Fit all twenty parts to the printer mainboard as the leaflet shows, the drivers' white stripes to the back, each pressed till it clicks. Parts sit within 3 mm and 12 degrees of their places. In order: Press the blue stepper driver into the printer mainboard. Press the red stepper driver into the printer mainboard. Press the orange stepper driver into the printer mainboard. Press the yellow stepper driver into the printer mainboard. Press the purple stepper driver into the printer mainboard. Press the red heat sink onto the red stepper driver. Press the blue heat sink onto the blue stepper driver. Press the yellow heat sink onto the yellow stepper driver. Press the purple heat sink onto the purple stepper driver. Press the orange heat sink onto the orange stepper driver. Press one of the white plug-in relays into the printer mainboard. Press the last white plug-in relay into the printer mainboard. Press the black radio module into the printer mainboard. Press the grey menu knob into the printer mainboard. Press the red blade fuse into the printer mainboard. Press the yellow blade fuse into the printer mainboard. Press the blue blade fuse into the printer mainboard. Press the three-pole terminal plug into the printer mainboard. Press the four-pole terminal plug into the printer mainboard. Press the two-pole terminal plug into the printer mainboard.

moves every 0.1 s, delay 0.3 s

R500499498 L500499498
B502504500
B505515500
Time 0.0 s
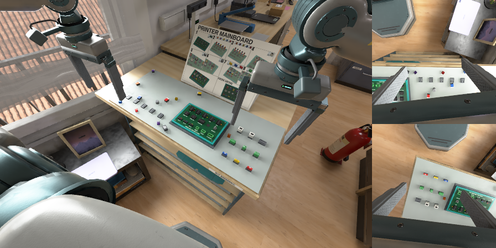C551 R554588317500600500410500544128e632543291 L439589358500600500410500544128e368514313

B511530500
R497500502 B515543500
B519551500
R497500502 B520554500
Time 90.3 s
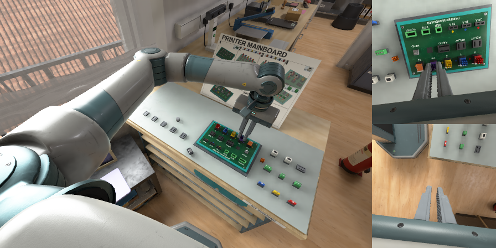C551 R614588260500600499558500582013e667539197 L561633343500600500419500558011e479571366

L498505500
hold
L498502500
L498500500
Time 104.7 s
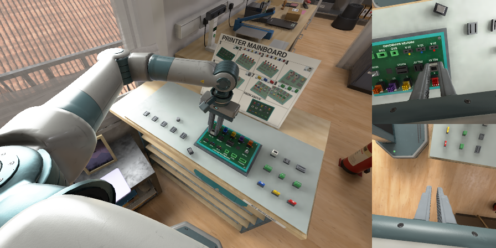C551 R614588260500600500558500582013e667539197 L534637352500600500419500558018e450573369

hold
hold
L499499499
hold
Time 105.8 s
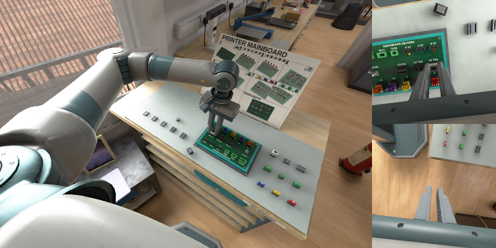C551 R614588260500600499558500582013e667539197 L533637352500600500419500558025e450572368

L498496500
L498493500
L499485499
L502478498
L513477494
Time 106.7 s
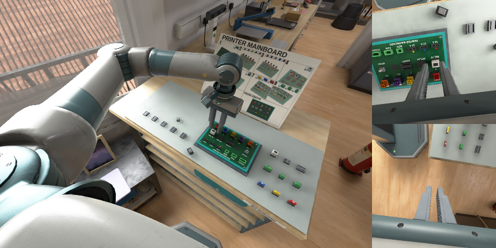C551 R614588260500600499558500582013e667539197 L536630351500600500419500558026e452569369

L572499471
L573499470
L573499470
L571502471
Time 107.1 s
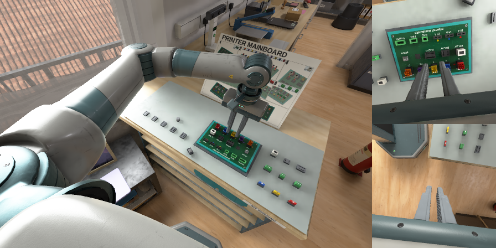C551 R614588260500600499558500582013e667539197 L554629344499600500418500558026e470568368

L568506472
L555512477
L540517483
L522517491
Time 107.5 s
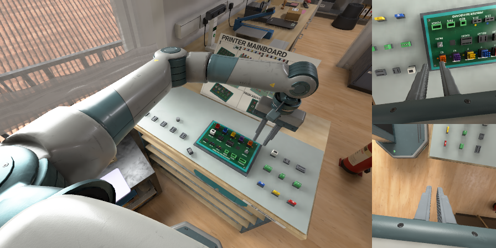C551 R614588260500600499558500582013e666539197 L574629336499600500418499557026e494568361

L510514496
hold
hold
hold
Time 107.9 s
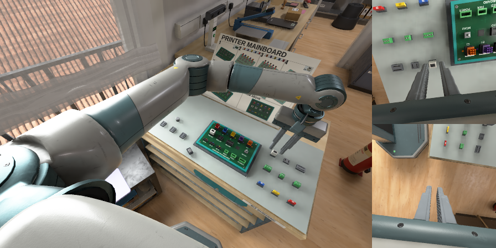C551 R613588260500600499558500582013e666538198 L590634330499600500418499557026e508570354

hold
hold
hold
L498504500500501499500
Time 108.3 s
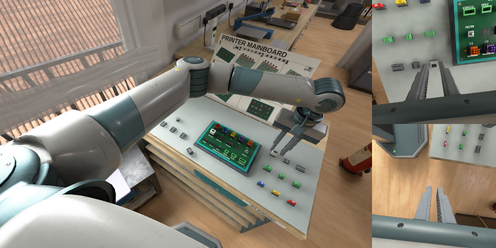C551 R613588260500600499558500582013e666538197 L591636329500600500418500557026e509571353

L498509500500502499500
L498513500
L499514500
L499510500
L499506500500500500474
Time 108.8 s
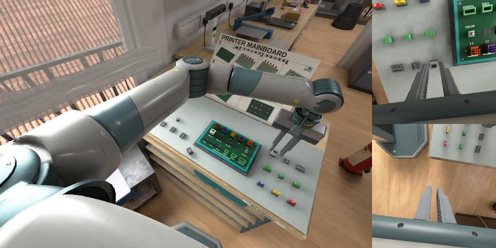C551 R613588260500600499558500582013e666539197 L591637330500600500419500558026e509572353

hold
hold
hold
hold
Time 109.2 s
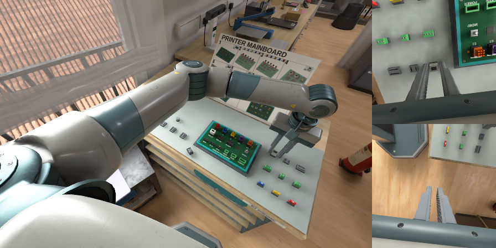C551 R613588260500600499558500582013e666539197 L591641330500600500419500559018e508574353

L498496499
L498491500
L495480501
L489471503
L474466508
L458466513
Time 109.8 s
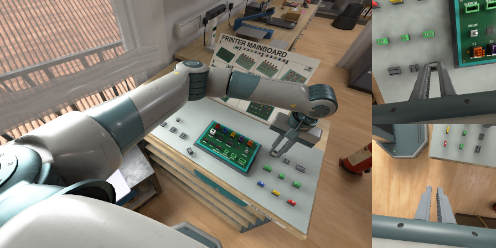C551 R613588260500600499558500582013e666539197 L591640330500600500419500559018e508573353

L442473518
L431482522e439496527
L424491524e432502525
L423497524500499501500
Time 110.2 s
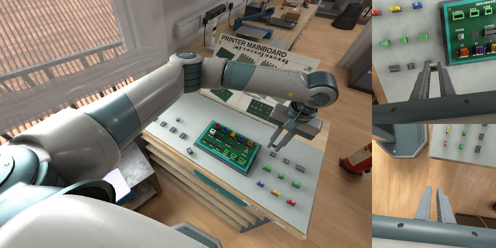C551 R613588260500600500558500582013e666539198 L584631332501600500419501559018e502568357

L424503524
L429508522
L443515517
L459519512
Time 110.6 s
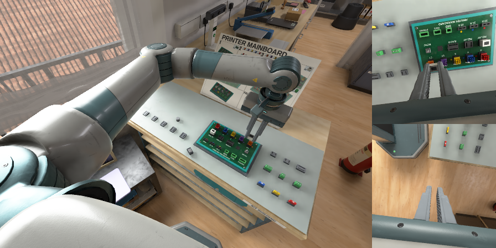C551 R614588260500600499558500582013e667539197 L562626339501600500419501559018e481567366

L477518506
L489514503
hold
hold
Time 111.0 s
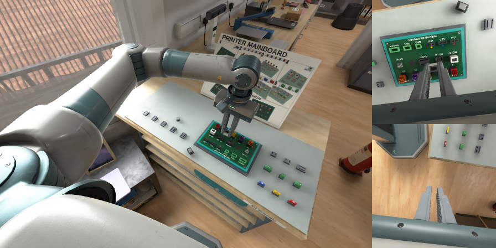C551 R614588260500600500558500582013e667539197 L544630345501600500419501558018e462569369

hold
hold
L499501499
L499502499500499500500
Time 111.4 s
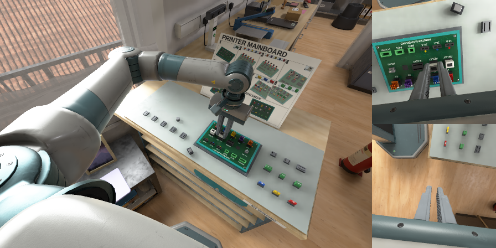C551 R614588260500600499558500582013e667539197 L541634346500600500419500558018e459571369

L499504499
L499505500
L499506500
L498507500
L498510499
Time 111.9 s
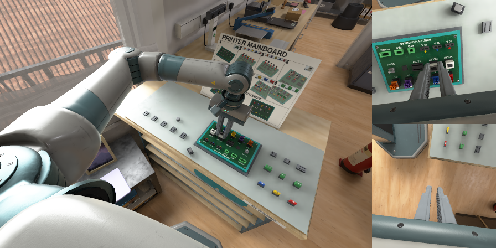C551 R614588260500600499558500582013e667539197 L541634346500600500418500558018e459572368

L498512499
L498512499
hold
L498505500
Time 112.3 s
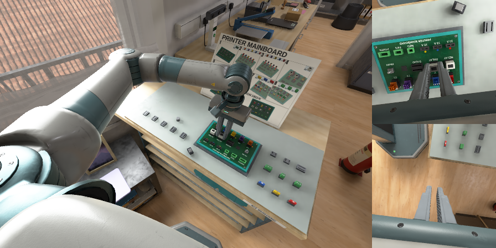C551 R614588260500600500558500582013e667539197 L541636346500600500418500557018e459573369

L498501500
L498500500
hold
hold
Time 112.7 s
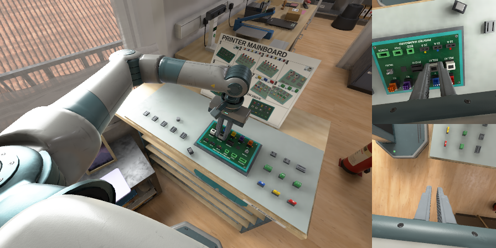C551 R614588260500600500558500582013e667539198 L541637347500600501418500557018e459573369

hold
L498500499500500500515
L498500499500500500508
hold
L499499500
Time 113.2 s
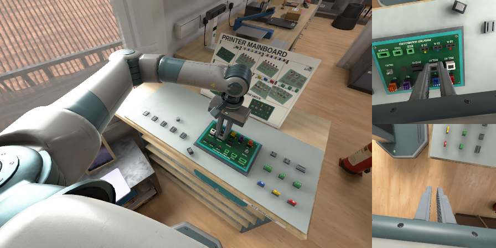C551 R614588260500600499558500582013e667539197 L541636346500600500418500557018e459573368

L499497500
L499494500
L498488499500501500500
L496481498500502500500
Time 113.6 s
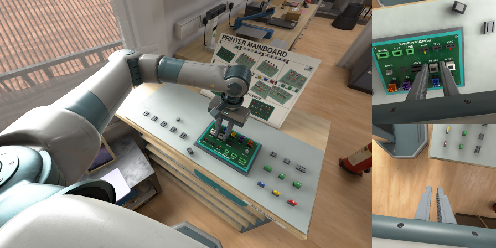C551 R614588260500600499558500582013e667539197 L541637346500600500418500557026e459573368

L487478494500505500500
L474481488500511500500
L458488481500517500508
L444494475500523500500
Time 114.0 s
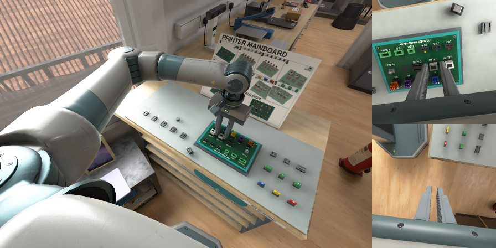C551 R614588260500600499558500582013e667539197 L540633346500600500419500558026e459572368

L437500472500526500500
L437506471500527500500
L446513475499524501500
L460518481499518501500
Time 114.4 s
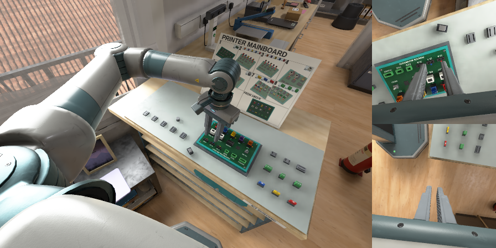C551 R614588260500600499558500582013e667539197 L527629340501600501431500573034e450569369

L475519488499511501500
L487515494
L494509497
hold
